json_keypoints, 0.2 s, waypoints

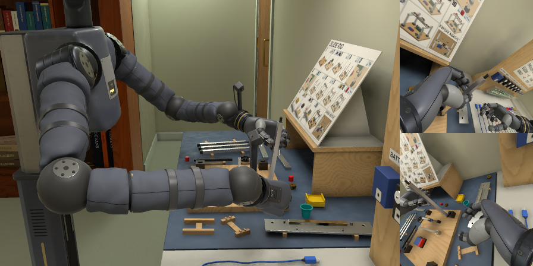R 520 -273 943, -16 87 -47, 97 4 -24, 36, tips 15 22 124, 24 72 125, 6 73 125, -10 40 66, -21 39 60. L 578 -115 1012, 4 -98 -21, -99 -6 8, 9, tips 15 -36 123, 23 -60 125, 6 -60 124, -10 -43 56, -22 -42 51. Base. Camera 362 -1112 1362, 1 95 -30, 100 -2 -2
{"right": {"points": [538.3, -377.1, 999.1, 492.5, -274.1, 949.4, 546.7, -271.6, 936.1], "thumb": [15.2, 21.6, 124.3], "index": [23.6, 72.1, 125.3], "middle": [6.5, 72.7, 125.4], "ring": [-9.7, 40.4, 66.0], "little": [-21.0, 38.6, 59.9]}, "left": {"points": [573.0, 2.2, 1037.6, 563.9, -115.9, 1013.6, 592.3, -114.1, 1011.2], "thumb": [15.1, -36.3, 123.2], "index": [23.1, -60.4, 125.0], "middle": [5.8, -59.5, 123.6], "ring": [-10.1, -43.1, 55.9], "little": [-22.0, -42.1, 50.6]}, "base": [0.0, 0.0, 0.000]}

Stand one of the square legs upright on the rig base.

{"right": {"points": [538.3, -377.0, 999.2, 492.6, -274.0, 949.4, 546.5, -271.5, 936.1], "thumb": [15.4, 21.7, 124.3], "index": [23.6, 72.2, 125.3], "middle": [6.4, 72.0, 125.4], "ring": [-9.7, 40.9, 65.3], "little": [-20.8, 38.6, 60.0]}, "left": {"points": [573.0, 3.7, 1035.7, 568.5, -114.3, 1012.0, 588.5, -113.1, 1010.6], "thumb": [15.1, -43.6, 121.0], "index": [22.8, -57.7, 124.1], "middle": [5.7, -54.7, 121.7], "ring": [-10.2, -43.3, 55.8], "little": [-21.6, -42.1, 50.5]}}
